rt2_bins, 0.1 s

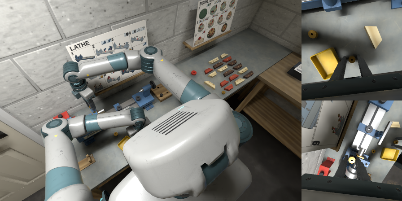R 622 78 198, 0 0 -100, -97 -26 0, 28. L 380 -79 21, 0 0 -100, 0 -100 0, 39. Base. Camera 49 83 926, 47 -34 -82, -57 -82 1

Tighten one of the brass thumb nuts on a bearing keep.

0 128 128 128 128 128 128 210 128 128 128 128 128 128 177 128 128 128
